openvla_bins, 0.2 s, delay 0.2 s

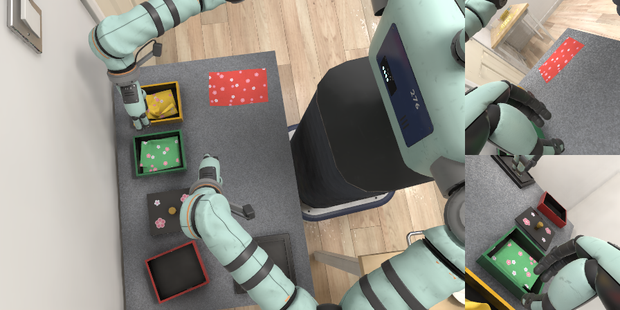R -208 -97 850, 2 21 98, 11 97 -21, 25, tips 13 21 104, 18 59 105, 3 59 105. L -41 47 804, 2 21 98, 12 97 -21, 26, tips 13 -20 104, 18 -59 105, 3 -59 105. Base. Camera 918, -2 -21 -98

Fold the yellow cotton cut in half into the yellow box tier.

128 125 131 128 132 148 87 128 128 128 128 129 128 128 129 128 128 128 128 128 128 128 83 128 128 128 128 128 128 128 128 128 128 128 128
